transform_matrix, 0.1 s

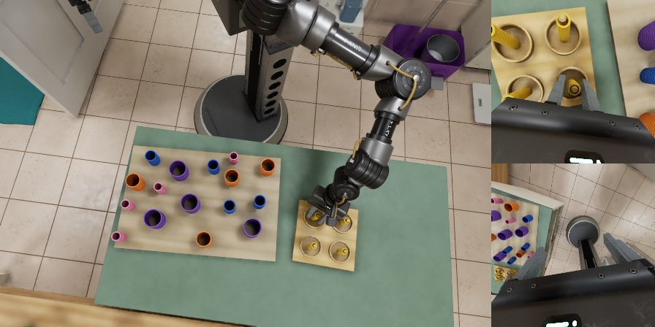R 453 60 428, 0 0 -100, 0 -100 0, 110. L 77 733 54, 32 21 -92, 56 -83 1, 30. Camera 363 748 1101, -14 -25 -96, -91 41 3
right matrix: 1.000 0.000 0.000 0.453 0.000 -1.000 -0.001 0.060 0.000 0.001 -1.000 0.428; gripper: 0.110
left matrix: 0.762 0.564 0.320 0.077 0.522 -0.826 0.213 0.733 0.384 0.005 -0.923 0.054; gripper: 0.030

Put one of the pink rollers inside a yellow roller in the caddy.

right matrix: 1.000 0.000 0.000 0.453 0.000 -1.000 0.000 0.060 0.000 0.000 -1.000 0.428
left matrix: 0.762 0.564 0.319 0.076 0.522 -0.826 0.213 0.733 0.384 0.005 -0.923 0.062
